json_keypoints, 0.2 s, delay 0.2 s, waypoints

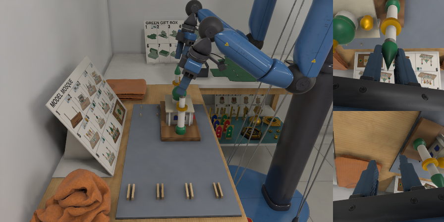R 435 -221 211, 23 13 -97, -50 87 0, 39. L 464 137 212, 34 -9 -94, 26 96 0, 25. Base. Camera 556 904 574, -4 -86 -51, -100 4 2
{"right": {"points": [407.5, -236.6, 326.6, 449.1, -246.2, 210.7, 419.9, -195.1, 210.9]}, "left": {"points": [423.9, 148.3, 324.8, 470.2, 158.7, 212.3, 458.4, 115.3, 212.4]}, "base": [0.0, 0.0, 0.000]}

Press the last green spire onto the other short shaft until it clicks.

{"right": {"points": [406.4, -237.0, 326.5, 449.2, -246.0, 210.9, 419.6, -195.1, 211.0]}, "left": {"points": [424.2, 147.3, 310.3, 466.4, 146.6, 197.5, 461.2, 127.2, 197.5]}, "base": [0.0, -0.1, -0.001]}
